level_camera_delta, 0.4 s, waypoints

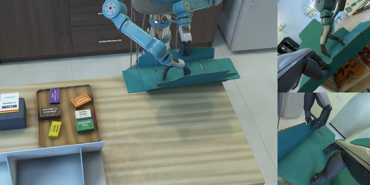R 241 1405 1429, 1 100 0, 99 -1 14, 88, tips 15 -5 124, 21 98 125, 5 98 125. L 288 1368 1553, 6 97 -24, -22 25 94, 3, tips 14 -36 124, 20 -53 124, 4 -53 125. Base. Camera 2222, 4 73 68, 100 -5 0

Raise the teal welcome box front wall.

R498514500500500501501t500500500i500500500m498501501 L560450500521540504540t501524500i501478501m500479499 B500499500
